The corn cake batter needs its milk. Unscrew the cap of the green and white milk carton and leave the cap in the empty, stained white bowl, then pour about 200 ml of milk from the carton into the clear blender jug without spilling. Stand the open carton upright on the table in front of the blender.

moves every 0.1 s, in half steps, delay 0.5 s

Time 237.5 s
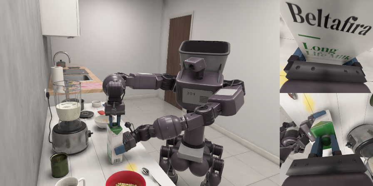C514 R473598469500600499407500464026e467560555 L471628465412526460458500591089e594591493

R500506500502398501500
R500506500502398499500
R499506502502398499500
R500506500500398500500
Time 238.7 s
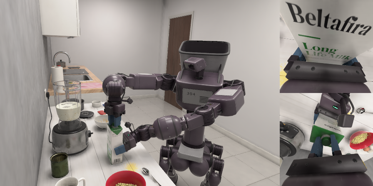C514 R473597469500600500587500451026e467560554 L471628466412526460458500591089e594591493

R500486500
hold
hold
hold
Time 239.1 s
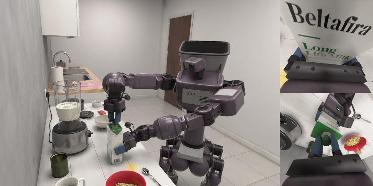C514 R473592469500600500592500460026e467559554 L471628466412526460458500591089e594591492

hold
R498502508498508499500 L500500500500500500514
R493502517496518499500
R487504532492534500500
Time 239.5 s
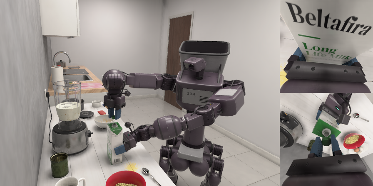C514 R473588469500600500591500460027e468557554 L471628466412526460458500591089e594591492

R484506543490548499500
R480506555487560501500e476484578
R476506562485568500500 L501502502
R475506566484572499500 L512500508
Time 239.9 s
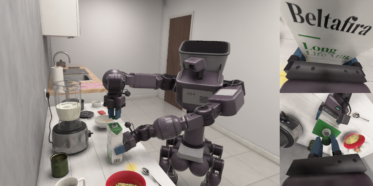C514 R473588469500600499591500458026e467557554 L471628465412526460458500591089e594591492

R473508565484572499500 L524500511
R474508563484572499500 L542498514
R475506566484572498500 L554492522
R475506568484572498500 L562484522501498498500
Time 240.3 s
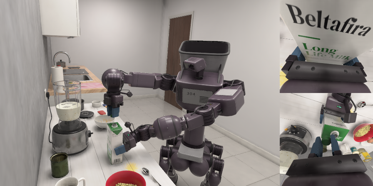C514 R469589478499600492571495430026e463555567 L471628465412526460458500591094e594591493

R473508567484572498500 L568476517504496493500
R473514567485572496500 L573458506508494486500
R475516568485570496500 L576442495512490479500
R476518570485570494500 L579436491515488475500
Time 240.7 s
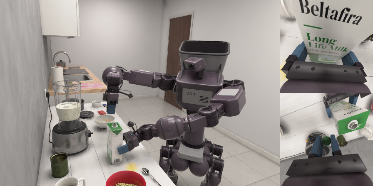C514 R464591492492598482525485404026e459551586 L476628468412526460458500591094e600590487

R474522570484572491500 L579436491516488473500
R474526570482572491500 L580434489516488473500
R474528570480570490500 L580434489515486475500
R476530570480568488500e526470553 L581434492515486475500
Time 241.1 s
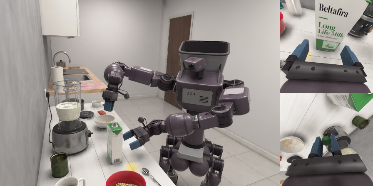C514 R458593507483596477472473408026e460545603 L491623472415532458456500590094e611583475

R476534568481568486500e526476547 L579434491515488475500
R476536568479570486500e527474543 L573436492513488475500
R476538568478570483500e528474539 L564446493512490479500
R476536570477568485500 L547456497509492484500
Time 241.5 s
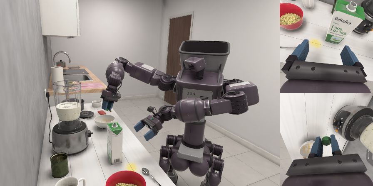C514 R453598522476594476428466439026e465537617 L509609470427551456447498585094e622561467

R476538570479568486500 L530474498507494490500
R475540568478568483500 L511486497504498495500
R477538566478566483500
R478534562481560486500 L500498500
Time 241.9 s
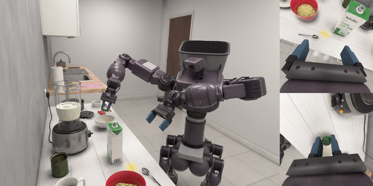C514 R447605537473593475406469489026e471531628 L526595469441568456439499579094e633543465

R480528555484554489500e512496518
R487522538488540492500 L501500498
R492514523493524496500
R497506512497510497500
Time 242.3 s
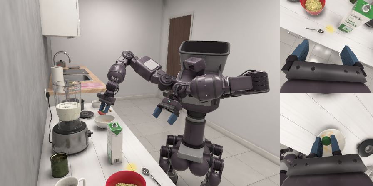C514 R442613552471592474411484542026e476526634 L533589468448574457436500577094e638537465

hold
hold
hold
hold
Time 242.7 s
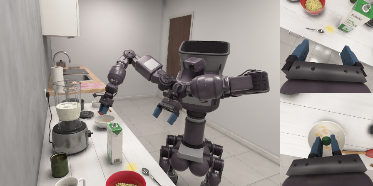C514 R438619563469591474433498574026e479525637 L533589468449574457436500577094e638537465

R503510497
R505522495
R509542492 L500502500
R511556491
R511560491
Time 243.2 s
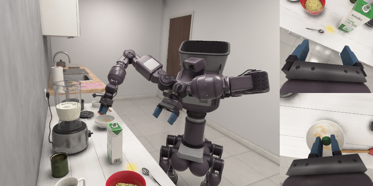C514 R438620565469591474436500577026e479524638 L533588468449574457436500577094e638536465

R508554494
R505544495
R502536499
R502528501
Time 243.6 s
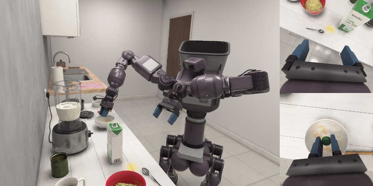C514 R439627563469591474436500577026e477526635 L533589468449574457436500577094e638537465

R502522501500500500514
R500512500500500500511
hold
hold
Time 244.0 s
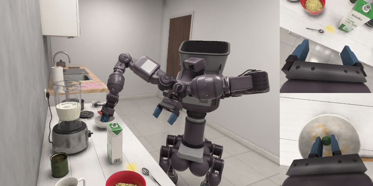C514 R440638562469592474436500577026e472532630 L533589468449574457436500577094e638537465

hold
hold
hold
hold
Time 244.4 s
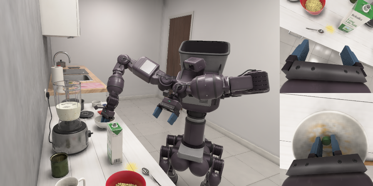C514 R441641562469592474436500577034e470534628 L533589468449574457436500577094e638537465

hold
R500488500
R500472500
R500446500
R500424500
R501408498e538464542
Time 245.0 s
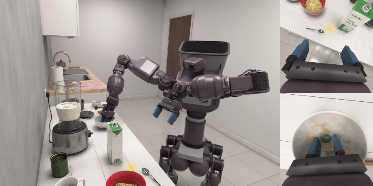C514 R441641562469592474436500577037e470534628 L533589468449574457436500577094e638537465

R503402490499498504500e538470542
R514410465492488512500
R528424437486478521500
R540440410482468528500
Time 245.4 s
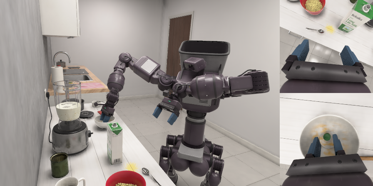C514 R441633562469592474436500577037e472531630 L533589468449574457436500577094e638537465

R548454395478464533504
R550466389476458533500
R546474388475454528513
R539484393474450520500
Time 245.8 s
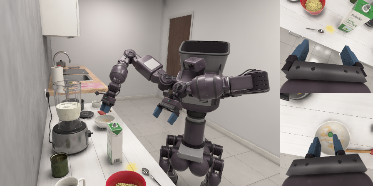C514 R443613557465588469432499573037e480524638 L533588468449574457436500577094e638536465

R533496397474448511512
R524510407476444504500
R519518418480446496514
R511514447488462497500
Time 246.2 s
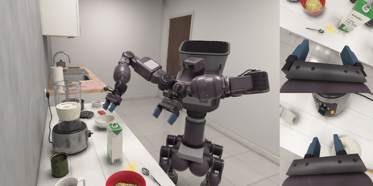C514 R453604535459572445415491552048e477527636 L533589468449574457436500577094e638537465

R503508476495480496500
R499504489497490497500
R499506489497490497500
R499508487497490497500
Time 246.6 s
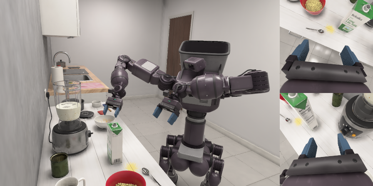C514 R460604513481558421402490517069e469535627 L533589468449574457436500577094e638536465

R501506488497492497500
R501502490496492499500
R499502489498490499500
R501506490499490498500
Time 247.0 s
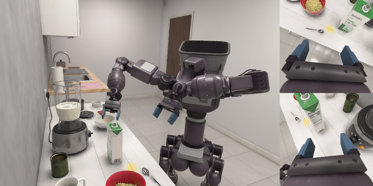C514 R461605508495554416400493502076e466538621 L533588468448574457436500577094e638536465

R501508488499492498500
R501504488497492497500
R499502489497490497513
R499504489499490498500
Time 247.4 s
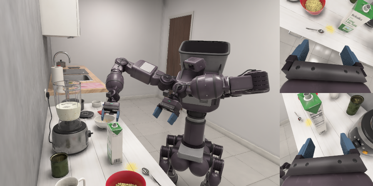C514 R461606505501552415400494495076e465539619 L533588468449574457436500577094e638536465

R501506490499492498500
R501506490499492498500
R501504490497492497500
R501506490496492499500
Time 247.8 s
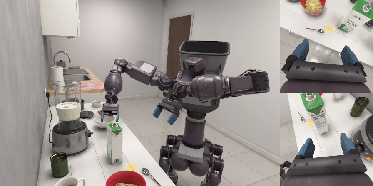C514 R461607502509550414401496487076e463541616 L533589468449574457436500577094e638536465

R503506488496492499500
R503504488498492499500
R503504488499492498500
R503506488497490497500
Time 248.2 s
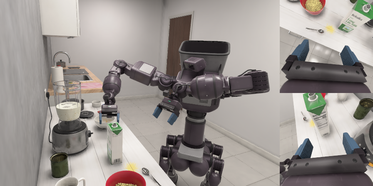C514 R461608500515549414402497482089e463543614 L533589468449574457436500577094e638537465

R501506490496492499500
R501506490498492499500
R501504488499492498500
R501504488497492497505
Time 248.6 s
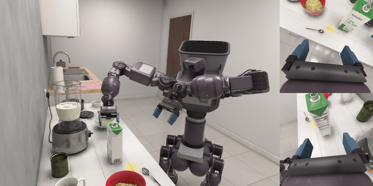C514 R462610498521547414403498476089e462546612 L533589468449574457436500577094e638537465

R505524481489488495500
R511546468478482490500
R509548467476486489500
R504536478479494492500
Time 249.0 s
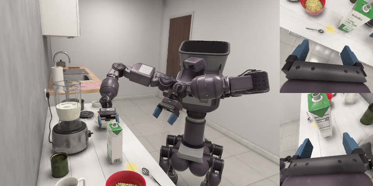C514 R462611496527544415405499469089e461548610 L533589468449574457436500577094e638537465

R502514492489500495500
R502504499
hold
R500504500500500500500
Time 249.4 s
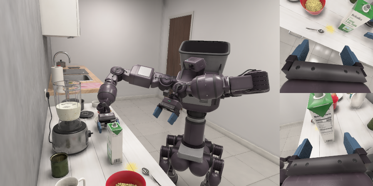C514 R464617490538533414408500460094e459555604 L533589468449574457436500577094e638536465

hold
hold
R505500491
R508506477
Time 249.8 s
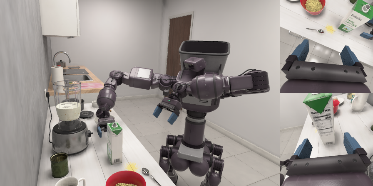C514 R464620488540526412409500459094e458563601 L533588468448574457436500577094e638536465

R517510461
R523512448
R525514441e501526452
R525516443e502522449
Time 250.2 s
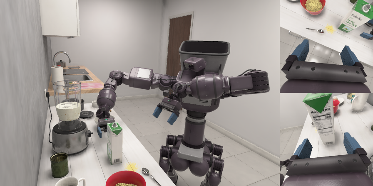C514 R464620488540526412409500459094e458563601 L533588468449574457436500577094e638536465

R522512452e502514455
R516510465500502500500e503512468
R510504478e503506482
hold
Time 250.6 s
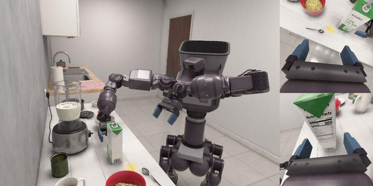C514 R468623479540526412409500459094e458567595 L533589468449574457436500577094e638537465

R500502500
R500504500500500500461
R500502500
hold
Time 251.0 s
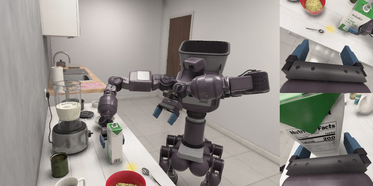C514 R472625469539526412409500459094e458571586 L533589468449574457436500577094e638537465

hold
hold
hold
hold
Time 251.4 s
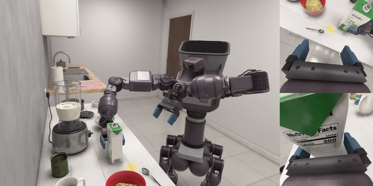C514 R473625469539526412409500459094e458571585 L533589468449574457436500577094e638536465

hold
hold
hold
R500486500
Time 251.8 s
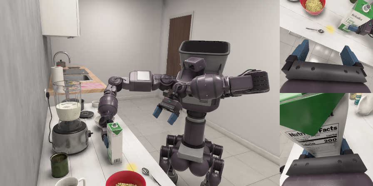C514 R473625469539525412409500459059e458571585 L533589468449574457436500577094e638536465

R500468500
R498436499498502501500
R493410502498508501500
R487396511498518499500
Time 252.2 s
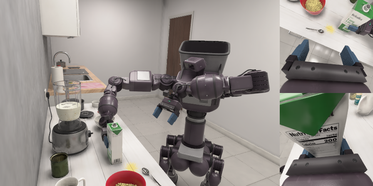C514 R473625469539525412409500459059e458571585 L533589468449574457436500577094e638536465

R479398515498526499500
R480416513498526499500
R482434512499522498500
R483444510499520498500
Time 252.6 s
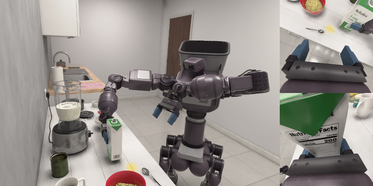C514 R472617469538526411408499461059e458567586 L533588468449574457436500577094e638536465

R480444511498518499500
R473436513498520499500
R465428515499522498500
R458422515497524497500
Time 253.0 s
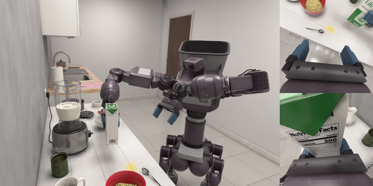C514 R469598472521526406402500478059e458557596 L533588468449574457436500577094e638536466

R450412515497526497500
R437410517497526495500
R431406518498524493500
R430414520498522491500
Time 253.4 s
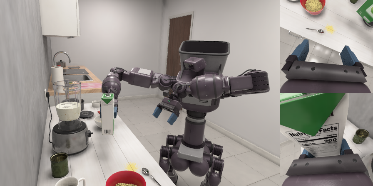C514 R464585475507526404400501493059e458556603 L533589468449574457436500577094e638536465

R431416518497520489500
R440424514495516482500
R462438510491510473500
R480456505490506468500
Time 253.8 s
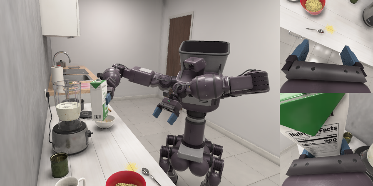C514 R452567478490526404401504512059e460550608 L533589468449574457436500577094e638536465

R491472504491504474500
R498484501493500481500
R499490502
hold
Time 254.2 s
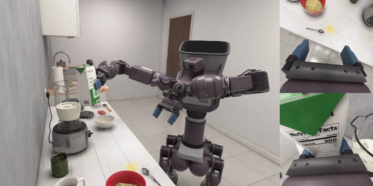C514 R438551482480526405404516524059e462543610 L533589468449574457436500577094e638536465

hold
hold
hold
hold
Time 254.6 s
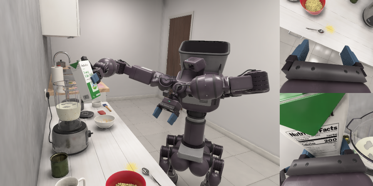C514 R437546482483524404409534525059e462543610 L533589468449574457436500577094e638536465

hold
hold
R507490506496502491500
R511482512493500481500
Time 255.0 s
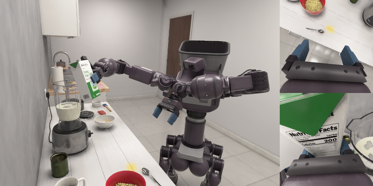C514 R437546482483524404409534525059e462543610 L533589468449574457436500577094e638536465

R512474518491500474500
R509472519488500468500
R508476517490500464500
R507482512490500464500
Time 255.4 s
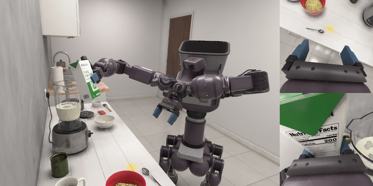C514 R437546482483524404410535525059e462543610 L533589468449574457436500577094e638536465

R509488507490500464500
R510494503490500464500
R509496498490500464500
R511496499488500463500
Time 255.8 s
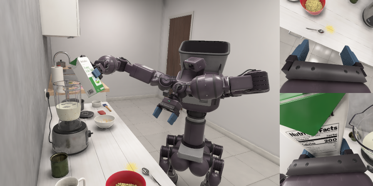C514 R439541486488521403419555522059e464538614 L533589468449574457436500577094e638536465

R513496498488500463500
R513494498489500466500
R511490497489500466500
R509488496489500466500
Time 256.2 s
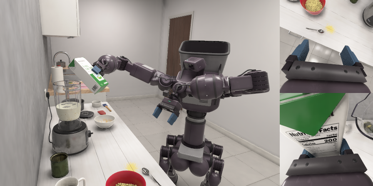C514 R440540487493517402438576517059e465536616 L533589468449574457436500577094e638536465

R507484498490500468500
R507482498491498473500
R504482499494498477500
R502484499495500482500
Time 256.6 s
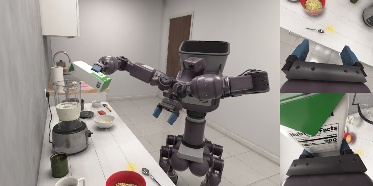C514 R443539487497510401460591511059e465536616 L533589468449574457436500577094e638536465

R500486500496500486500
R502486501495500488500
R500488500495500488500
R500486500495500488500
